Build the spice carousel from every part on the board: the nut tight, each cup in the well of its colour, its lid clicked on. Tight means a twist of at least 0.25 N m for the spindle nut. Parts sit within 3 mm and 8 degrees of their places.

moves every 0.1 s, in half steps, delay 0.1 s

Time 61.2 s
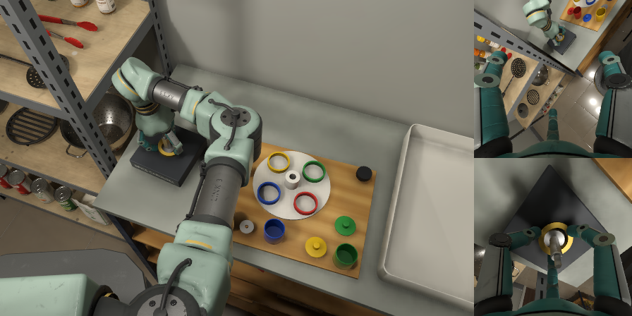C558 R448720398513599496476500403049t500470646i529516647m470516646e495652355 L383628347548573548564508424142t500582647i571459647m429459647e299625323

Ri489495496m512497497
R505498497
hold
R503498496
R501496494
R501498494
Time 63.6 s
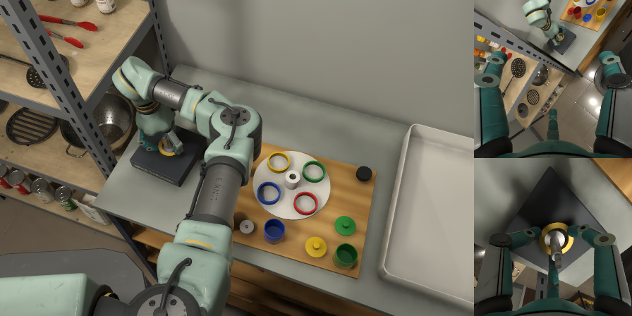C558 R449720398513599496476499403049t500471645i529517647m471518646e495651355 L383628347548573548564508424142t500582647i571459647m429459647e299625323

hold
Ri486495496m513496497
hold
Ri487495496m513496497
Rt500502500i491497497m509498498
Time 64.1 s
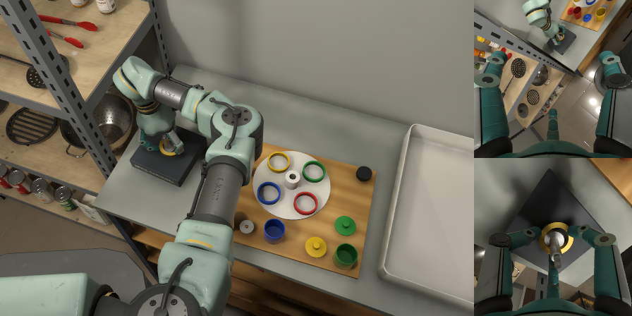C558 R449720398513599496476500403049t500471645i529518646m471517646e495651355 L383628347548573548564508424142t500582647i571459647m429459647e299625323

Rt500501500i498499499m502499499
Rt500499500i501501500m499501500
Rt500498500i502502500m497501500
Rt500496500i503502500m496502500
Rt500493500i505503500m495503500
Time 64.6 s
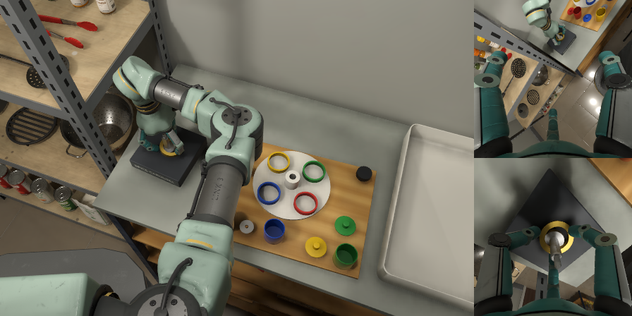C558 R449720398513599496476500403053t500469646i530519646m470518646e495651355 L384628347548573548564508424142t500582647i571459647m429459647e299625323

Rt500485500i512506500m488506500
Rt500486500i510505500m490505500
Rt500490501
Ri503501500
hold
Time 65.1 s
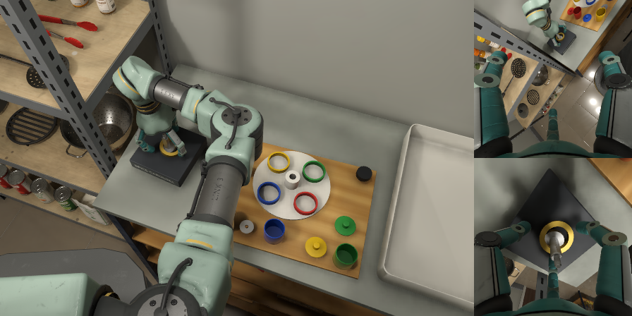C558 R449720398513599496476500403081t500452647i541525647m458524646e495651355 L383628347548573548564508424142t500582647i571459647m429459647e299625323

Rt500499500
hold
R500496498
R501494496500498502500
R501494496499492506500
R501494494500484510500
R499494494501476514500
R499494494503472517500
R498496491505472519500
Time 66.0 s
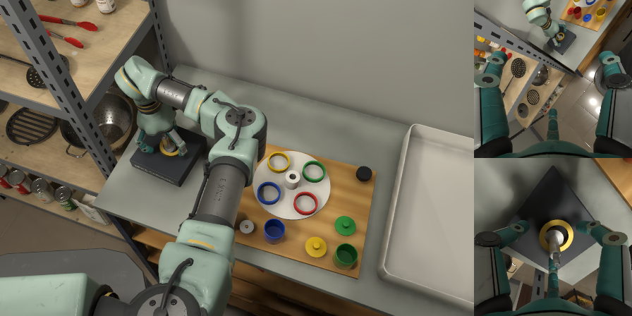C558 R448719398509600497483499401082t500451647i542525647m458525646e498651355 L383628347548573548564508424142t500582647i571459647m429459647e299625323

R499496494503476515500
R499496494502484511500
hold
hold
R502498498
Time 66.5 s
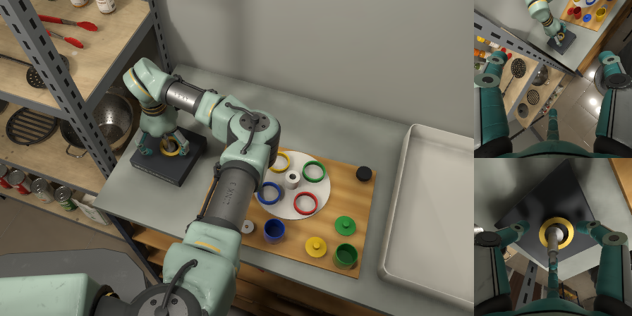C558 R448719397500600500498500400082t500451647i542525647m458525646e503652353 L384628347548573548564508424142t500582647i571459647m429459647e299625323

R502498498
hold
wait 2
R500500498502488500500
R500504498502472500500
R500506498502460500500
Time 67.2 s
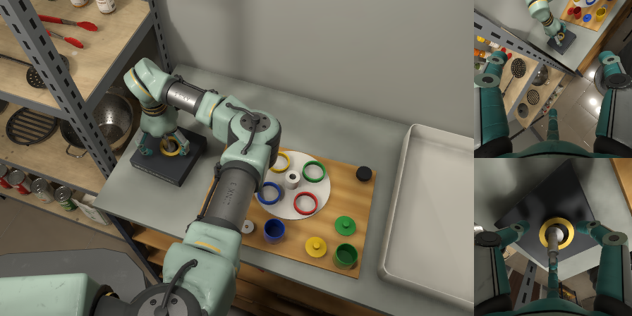C558 R448719397500600500501500400082t500451647i542525647m458525646e503653353 L384628347548573548564508424142t500582647i571459647m429459647e299625323

R502508498500454500500
R502508498500462500500
hold
R498504500
R494500499
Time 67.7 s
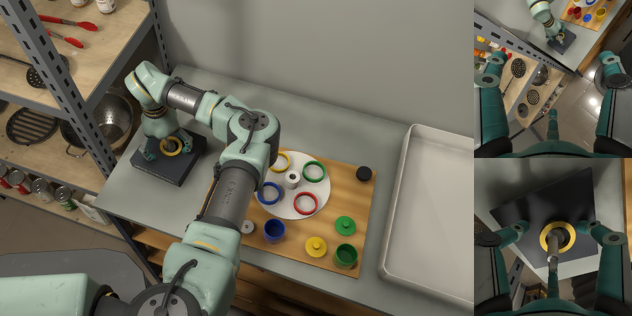C558 R448721397500600500525500403082t500451647i542525647m458525646e503652353 L384628347548573548564508424142t500582647i571459647m429459647e299625323

R492498501
R492498501
R492498501
R492498501
R492498501
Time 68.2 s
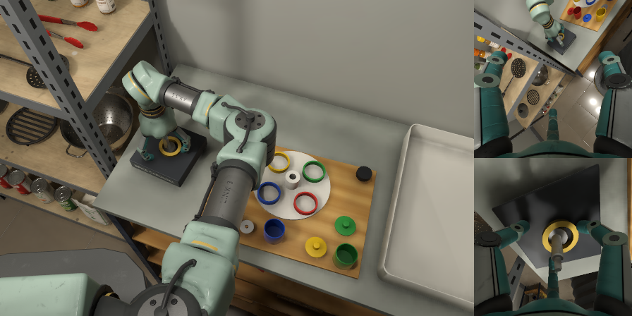C558 R446721398500600500526500403082t500451647i542525647m458525646e501652354 L384628347548573548564508424142t500582647i571459647m429459647e299625323

R492496501
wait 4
Rt500498500i502501500m498501500
R503496496
R503494496
R503488496i501500500
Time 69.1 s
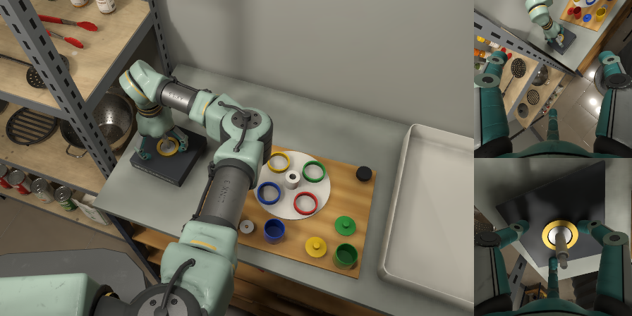C558 R445721398500600500526500403085t500450647i543526647m457525646e500652354 L384628347548573548564508424142t500582647i571459647m429459647e299625323

R500478498500498500500
R507464495504496501500
R529448487516486503500
R559438478532474504500
R587442469551462501500
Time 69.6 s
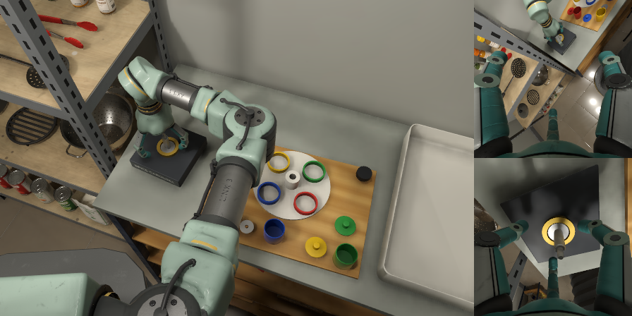C558 R446716398500600502528502404086t500449647i544525647m456525646e502649354 L383628347548573548564508424142t500582647i571459647m429459647e299625323

R605456460564454495500
R616470454568448486500
R623478451561442477500
R629484451541434465500
R637488450521430453500
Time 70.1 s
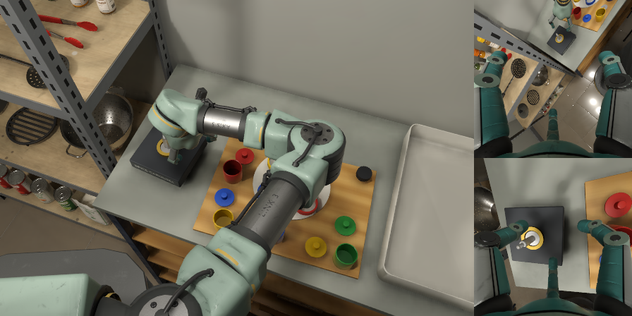C558 R466708392498591541556534425086t500449647i544525647m456526646e531645340 L384628347548573548564508424142t500582647i571459647m429459647e299625323

R643490451506426444500
R645494451494426442500
R645494453481428446500
R642496457466430453500
R635498462449436468500
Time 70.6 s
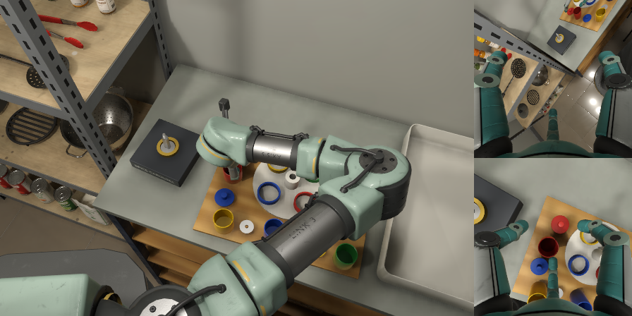C558 R494707383507588547593512465086t500449647i544525647m456525646e550637322 L384628347548573548564508424142t500582647i571459647m429459647e299625323

R628502467436440484500
R622508467431446500500
R615514470435450508500
R590524474453462512500
R560530483472474509500
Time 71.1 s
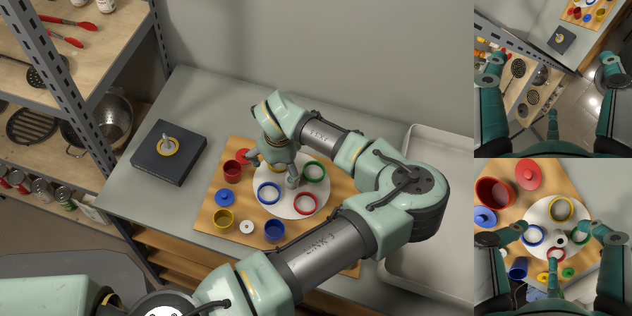C558 R521709376505599512600494505086t500449647i544525647m456525646e556630312 L384628347548573548564508424142t500582647i571459647m429459647e299625323

R531526487487484506500
hold
hold
hold
hold
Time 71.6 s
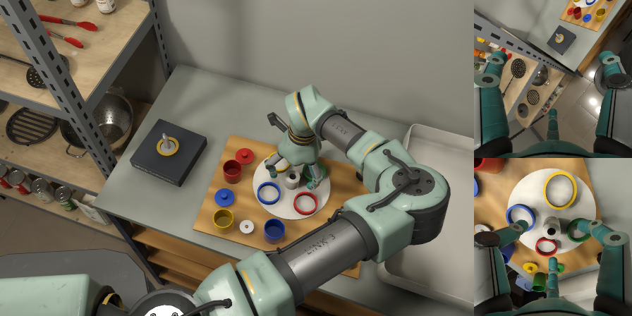C558 R528713373500600500598500518086t500449647i544525647m456525646e556631312 L384628347548573548564508424142t500582647i571459647m429459647e299625323

hold
hold
hold
R496498497
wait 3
R496506497t500504500i496498500m504498500
R494516497t500512500i490494500m511494500
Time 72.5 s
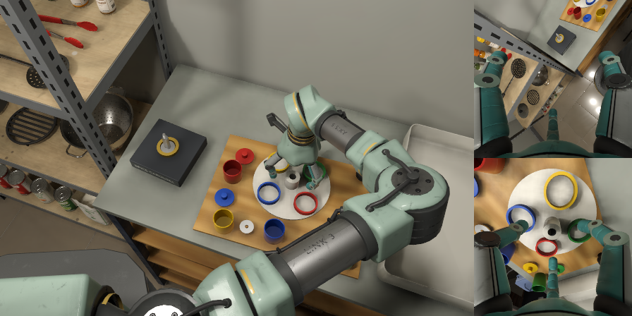C558 R528713373500600500598500518086t500449647i544525647m456525646e556631312 L384628347548573548564508424142t500582647i571459647m429459647e299625323

R494528497t500512500i490494500
R494532497t500512500i490494500m510494500
R496534497t500503500i497498500m503498500
R498532498t500510498i488493497m512493497
R498522498t500501500i498499500m501499500
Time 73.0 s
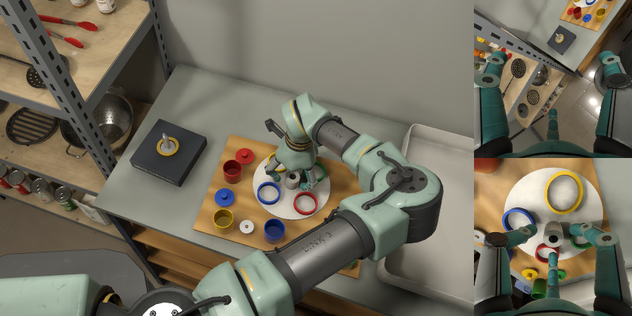C558 R527720373500600500598500518059t500463647i533519647m468519646e556634313 L384628347548573548564508424142t500582647i571459647m429459647e299625323

Rt500509498i489494497m510494498
R498502498t500499501i501501501m498501502
Rt500507498i492496498m508495498
Rt500497501i504502502m497502501
hold
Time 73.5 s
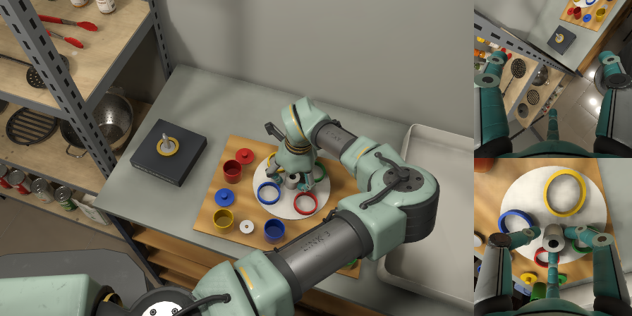C558 R527722373500600500598500518041t500471645i524514645m476514645e555635314 L384628347548573548564508424142t500582647i571459647m429459647e299625323

Rt500501501i499500501m501500501
Rt500511501i492495501m508495501
Rt500504499i494497498m504497499
Rt500502500i498499500m501499500
Rt500502499i498499499m502499499
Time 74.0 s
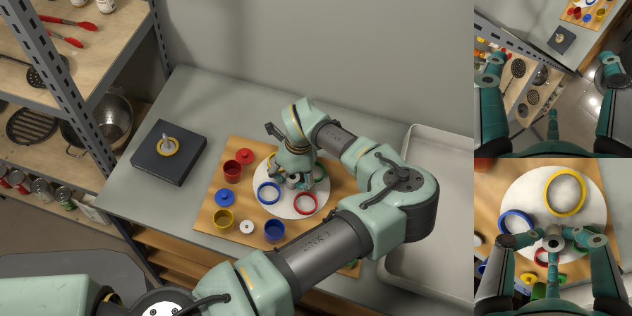C558 R527722373500600500598500518035t500475646i522513646m478513646e555635314 L384628347548573548564508424142t500582647i571459647m429459647e299625323

Rt500510497i489494496m511494496
Rt500516494i481489491m519489491
Rt500518492i478487488m522487488
R498494498
R498484498t500516493i479488489
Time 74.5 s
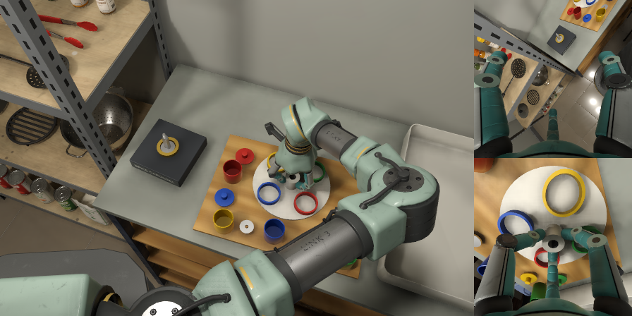C558 R527722373500600500598500518030t500478646i520511646m479511646e555635314 L384628347548573548564508424142t500582647i571459647m429459647e299625323

R498468498
R496444499500504498500m521488489
R489422502500510498500
R462406509500524500500
R427402519500542500500
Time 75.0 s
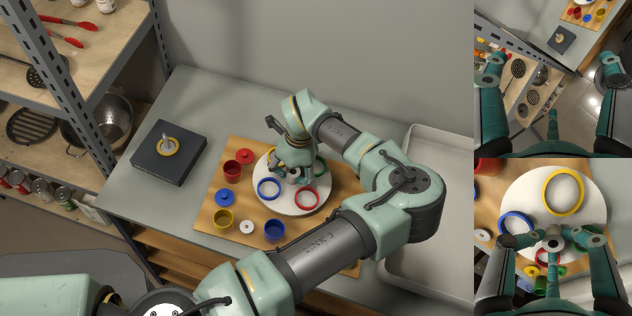C558 R527714373500600500599500515030t500478646i520511646m480512646e556632313 L384628347548573548564508424142t500582647i571459647m429459647e299625323

R395414528500560500500
R376430534500574500500
R369446537500580500500
R371456537500584500500e431488587
R374464534500586500500e425490586
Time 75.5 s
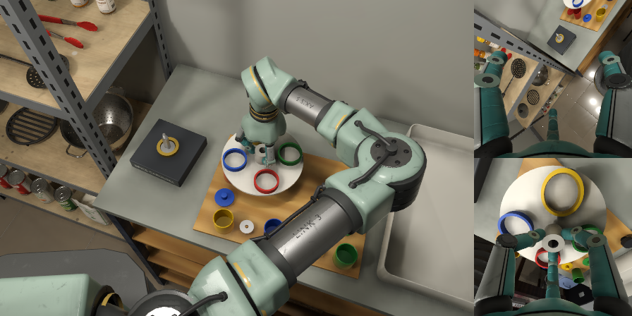C558 R506700380500600500596500472030t500478646i520511646m480512646e550628323 L384628347548573548564508424142t500582647i571459647m429459647e299625323

R378470533500586500500
R378472533502586500500
R378476533502586500500
R373476536502586500500
R369478537500586500500
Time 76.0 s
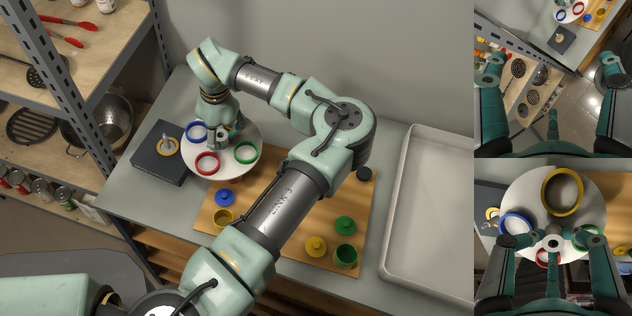C558 R482695387500600500564500423030t500478646i520511646m480512646e535627338 L384628347548573548564508424142t500582647i571459647m429459647e299625323

R365480538500584500500
R361484537502580500500
R370494535502568500500
R389506530502554500500
R423518520500536500500
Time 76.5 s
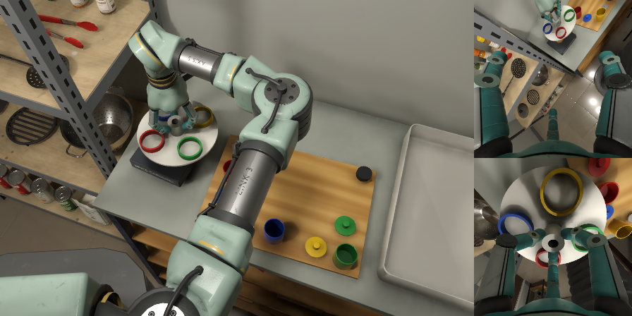C558 R455692395501600500516500401030t500478646i520511646m480512646e514628352 L384628347548573548564508424142t500582647i571459647m429459647e299625323

R457526510500520500500
R483522503
R496512499502504502500
Ri478489488
hold
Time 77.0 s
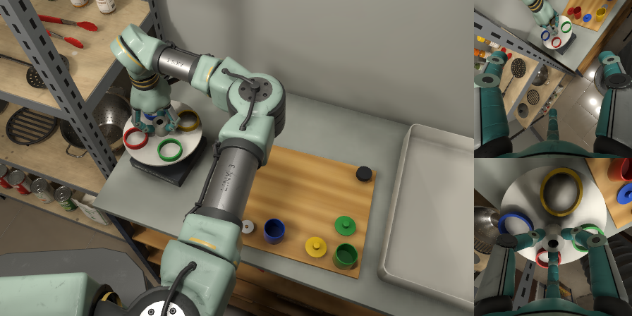C558 R447697397500600500503500400030t500478646i520511646m480512646e504632355 L384628347548573548564508424142t500582647i571459647m429459647e299625323

hold
hold
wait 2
R505496497
hold
hold
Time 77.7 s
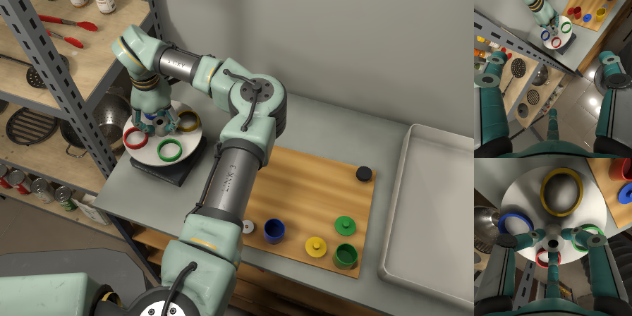C558 R448697397500600500503500400030t500478646i520512646m480512646e505632355 L384628347548573548564508424142t500582647i571459647m429459647e299625323

R503496496
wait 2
R501498496500504498500
R501502496498508498500
R501506496498510500500
R501508496
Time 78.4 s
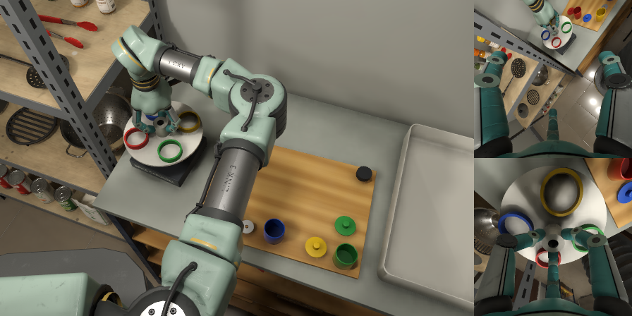C558 R448697397501600500501500400030t500478646i520512646m480512646e505632355 L384628347548573548564508424142t500582647i571459647m429459647e299625323

R501510496
R503510496500502500500
R503512496
R502512498
R500512498
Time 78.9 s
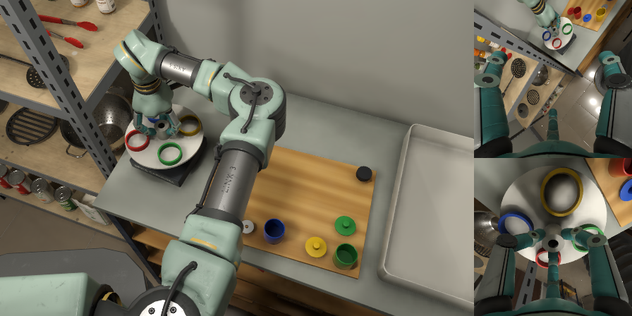C558 R448700397500600499498499400030t500478646i520512646m480512646e504634355 L384628347548573548564508424142t500582647i571459647m429459647e299625323

R500510498
R501510496
R501512496
R501512496
R501512496
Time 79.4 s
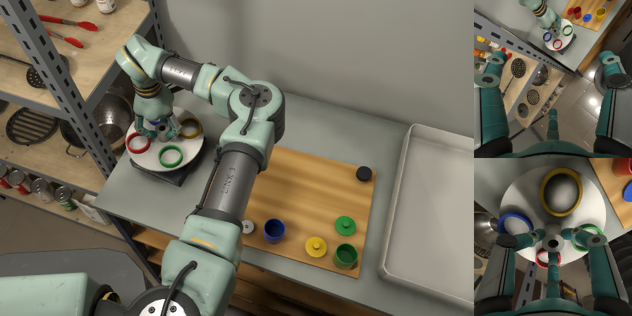C558 R448703397500600499498499400030t500478646i520512646m480512646e504636355 L384628347548573548564508424142t500582647i571459647m429459647e299625323

R503512496
R503512496
R502512498
R502512498
R503512496
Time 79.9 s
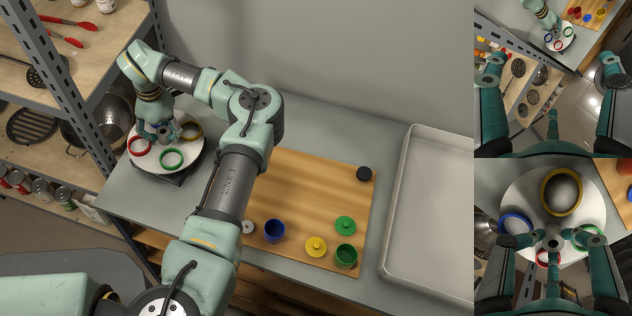C558 R448706397500600499498499400030t500478646i520512646m480512646e504638355 L383628347548573548564508424142t500582647i571459647m429459647e299625323

R501512496
R501512496
R503512496
R502510498
R503510496
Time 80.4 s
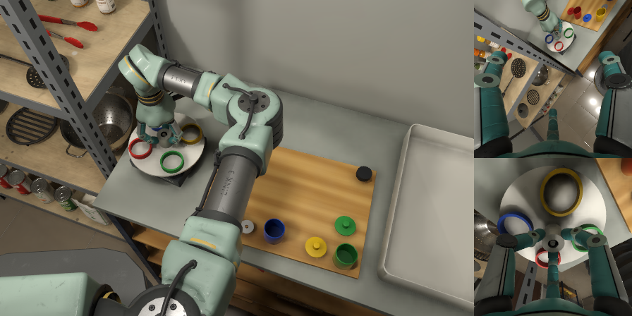C558 R448710397500600499498499400030t500478646i520512646m480512646e504640355 L383628347548573548564508424142t500582647i571459647m429459647e299625323

R503512496
R503512496
R503512496
R503512496
R501510496
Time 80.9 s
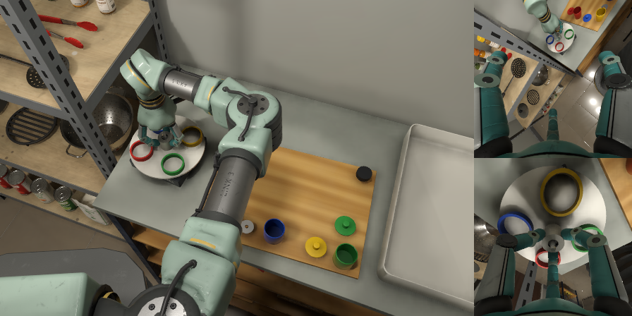C558 R448713397500600499498499400030t500478646i519512646m480511646e503642355 L383628347548573548564508424142t500582647i571459647m429459647e299625323

hold
R503496496
hold
hold
hold
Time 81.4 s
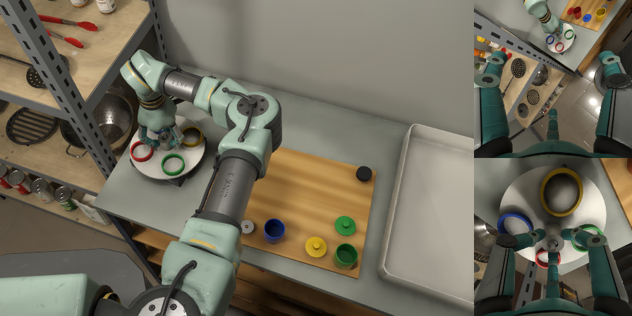C558 R448713397500600500498500400030t500478646i519512646m480511646e503643355 L383628347548573548564508424142t500582647i571459647m429459647e299625323

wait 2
Rt500509497i488493495m512493495
R502496498t500501500i499499500m501499500
R502492498t500499500i501501500m499501500
R502490498t500498500i502501500m498501500
R501478496t500497499i503502499m498502499
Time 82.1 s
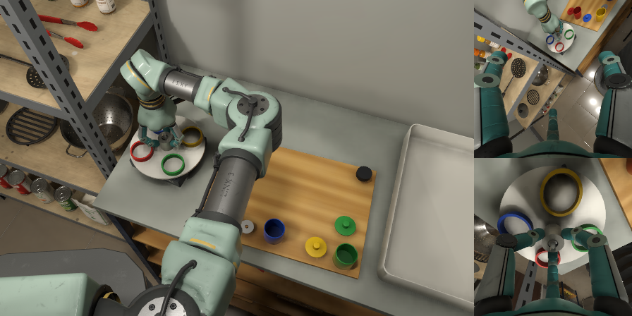C558 R448713397500600499498499400033t500476646i521512647m478512647e503642355 L383628347548573548564508424142t500582647i571459647m429459647e299625323

R505464493504498501500t500493500i506504500m495503500
R521452475518492503500t500493500i506503500m494504500
R541446455534484504500m496503501
R561454434552478505500i503501500
R571466422562474503500t500499500
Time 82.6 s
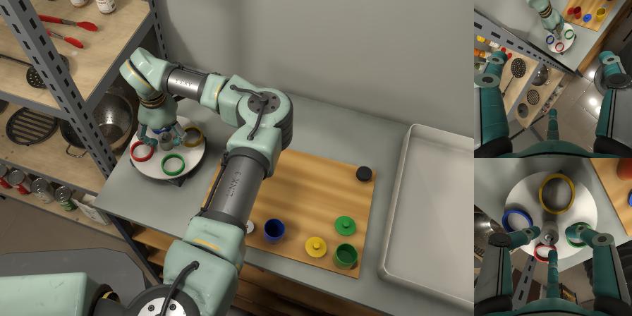C558 R450706395500600507501507400048t500468646i527516646m472516646e510639353 L383628347548573548564508424142t500582647i571459647m429459647e299625323

R581480405559468499500
R591490391543460490500
R604498379518452479500
R615504373493446470500
R619510371471444470500
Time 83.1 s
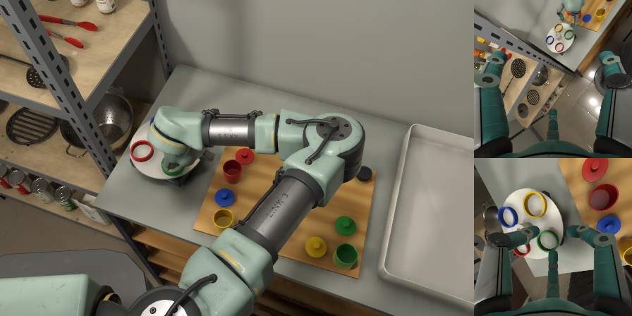C558 R467702378497592540525539411050t500467646i528516646m472517647e536637337 L384628347548573548564508424142t500582647i571459647m429459647e299625323

R620516376449444476500
R615522381440448485500
R608530388442454493500
R591536405455464500500
R564544428473476501500
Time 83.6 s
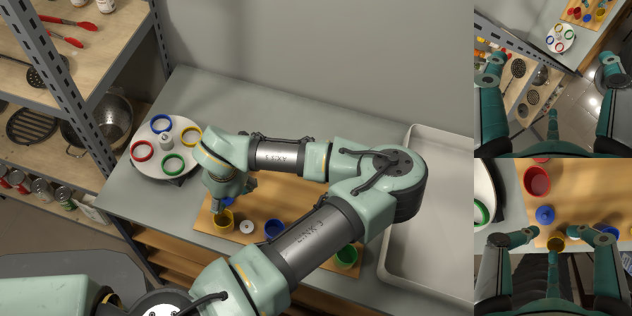C558 R491706353501599512560509421050t500467646i529516646m472517647e553632318 L384628347548573548564508424142t500582647i571459647m429459647e299625323

R539540456487486502500
R517526477494492499500
R506512491498496500500
hold
hold
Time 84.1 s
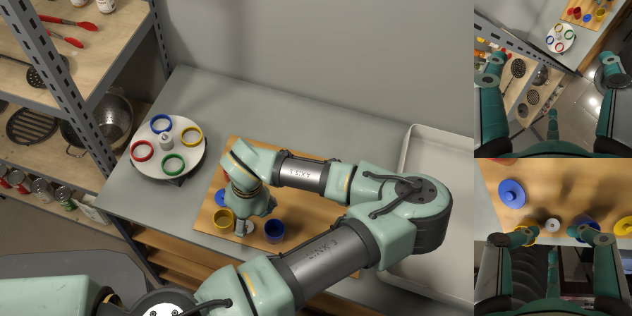C558 R499713344500600500569500428050t500467646i529516646m472517647e558634310 L384628347548573548564508424142t500582647i571459647m429459647e299625323

hold
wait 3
R498496500
R496496499
hold
hold
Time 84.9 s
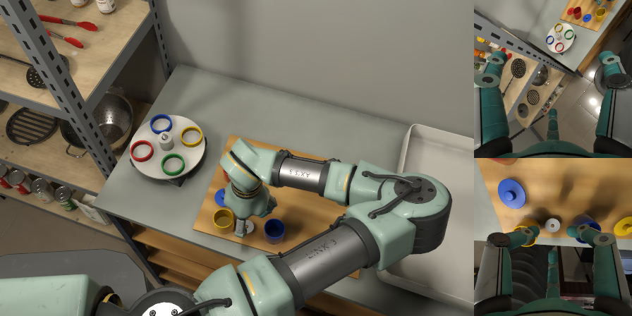C558 R499714344500600500569500428050t500467646i529516646m472517647e558634310 L384628347548573548564508424142t500582647i571459647m429459647e299625323

R498498498
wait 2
R498514498t500501500i499499500m502498499
R498530498t500506499i493496498m509495497
R498552498t500502500i498499500m503498499
R500564498t500507498i491495497m509495497e486524520
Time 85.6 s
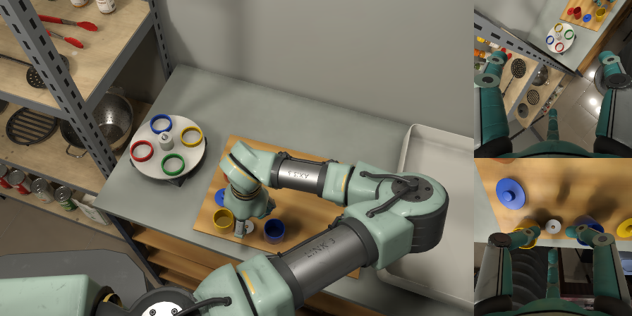C558 R499716344500600500569500428042t500470646i525514645m476514645e557635310 L384628347548573548564508424142t500582647i571459647m429459647e299625323

R501564496t500498501i502501502m496502502
R500552498i503502501
R498532498m494503502
hold
hold
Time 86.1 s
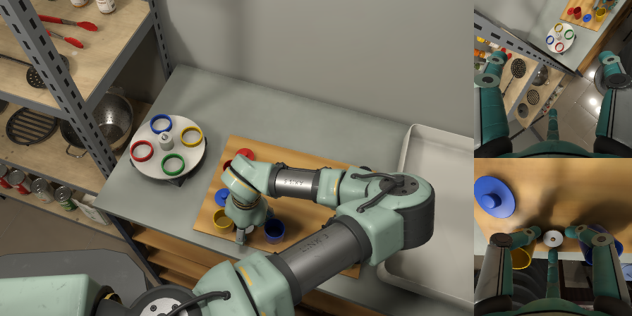C558 R499727344500600500569500428045t500469647i527515646m474515647e555639313 L384628347548573548564508424142t500582647i571459647m429459647e299625323

hold
hold
Rt500504500i497498500m504498500
Rt500512500i490494500m510494500
hold
Rt500503499i497498499m504498499
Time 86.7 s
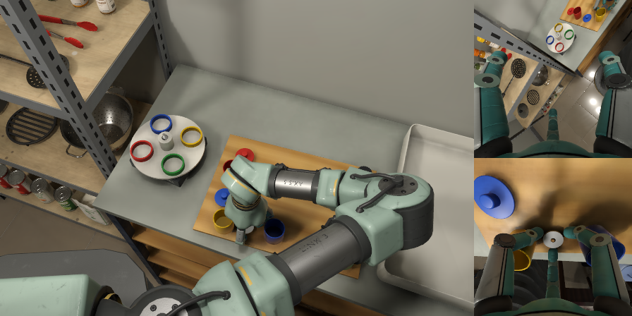C558 R499728344500600500569500428033t500477647i522513647m478512647e555639313 L384628347548573548564508424142t500582647i571459647m429459647e299625323

Rt500505497i493496497m508496496
Rt500506497i492495496m509495496
R500496498
R500482498m507496497
R498464500
